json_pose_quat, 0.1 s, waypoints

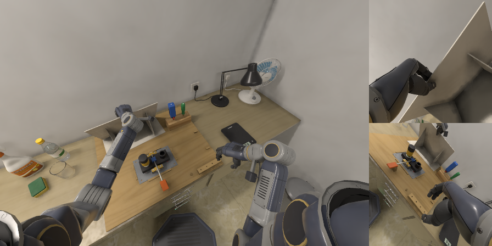R 347 -212 264, 0 0 -100, 71 71 0, 50, tips 15 14 125, 24 79 125, 6 80 126, -10 40 66, -21 39 60. L 666 300 266, 33 47 -82, -86 -21 -46, 0, tips 16 -40 124, 21 -55 126, 5 -52 126, -12 -48 122, -28 -49 110. Base. Head -4 50. Camera 110 -6 838, 64 -5 -77, -7 -100 0
{"right": {"position": [0.347, -0.212, 0.264], "rotation": [0.001, 0.383, 0.924, 0.001], "gripper": 0.050, "thumb": [0.015, 0.014, 0.125], "index": [0.024, 0.079, 0.125], "middle": [0.006, 0.080, 0.126], "ring": [-0.010, 0.040, 0.066], "little": [-0.021, 0.039, 0.060]}, "left": {"position": [0.666, 0.300, 0.266], "rotation": [0.299, -0.779, 0.551, 0.002], "gripper": 0.000, "thumb": [0.016, -0.040, 0.124], "index": [0.021, -0.055, 0.126], "middle": [0.005, -0.052, 0.126], "ring": [-0.012, -0.048, 0.122], "little": [-0.028, -0.049, 0.110]}, "base": [0.000, 0.000, 0.000], "head": [-0.074, 0.871]}

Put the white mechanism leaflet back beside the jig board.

{"right": {"rotation": [0.001, 0.382, 0.924, 0.002], "gripper": 0.051, "middle": [0.007, 0.080, 0.126], "little": [-0.022, 0.040, 0.059]}, "left": {"position": [0.667, 0.301, 0.266], "rotation": [0.293, -0.781, 0.552, 0.005], "gripper": 0.007, "thumb": [0.015, -0.035, 0.124], "index": [0.022, -0.060, 0.126], "middle": [0.005, -0.058, 0.126], "ring": [-0.012, -0.055, 0.121], "little": [-0.028, -0.055, 0.110]}, "head": [-0.067, 0.871]}
